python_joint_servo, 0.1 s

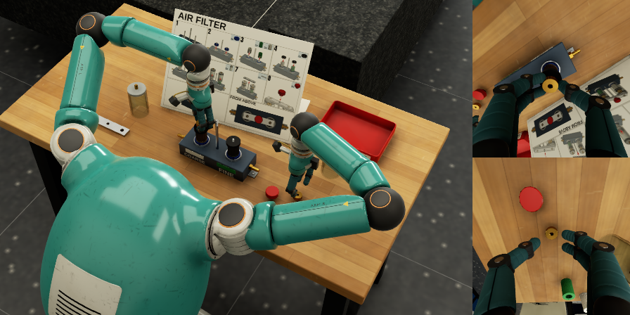R joints 128 95 -87 134 106 -84 65, 384 -252 896, 0 0 -100, 100 0 0, 33, tips 0 -26 146, 12 24 147, -12 25 147. L joints 136 58 -77 117 -66 90 145, 397 60 966, 1 0 -100, 56 83 0, 17, tips 0 18 144, 12 -16 146, -12 -15 145. Torso joints 356. Base. Camera -653 -660 2337, 55 32 -77, 50 -86 0
right.servo_j([2.230, 1.652, -1.519, 2.333, 1.858, -1.463, 1.135])
right.gripper.move(0.033)
right.move_thumb(0.000, -0.026, 0.146)
right.move_index(0.012, 0.024, 0.147)
right.move_middle(-0.012, 0.025, 0.147)
left.servo_j([2.372, 1.021, -1.341, 2.046, -1.149, 1.570, 2.527])
left.gripper.move(0.017)
left.move_thumb(0.000, 0.018, 0.144)
left.move_index(0.012, -0.016, 0.146)
left.move_middle(-0.012, -0.015, 0.145)
torso.move(0.356)
base.move(0.000, 0.000, 0.000)

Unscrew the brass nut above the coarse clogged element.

right.servo_j([2.230, 1.652, -1.518, 2.333, 1.859, -1.463, 1.136])
right.move_thumb(0.000, -0.027, 0.146)
left.servo_j([2.379, 1.024, -1.345, 2.052, -1.143, 1.566, 2.588])
left.gripper.move(0.021)
left.move_thumb(0.000, 0.020, 0.143)
left.move_index(0.012, -0.020, 0.146)
left.move_middle(-0.012, -0.018, 0.145)
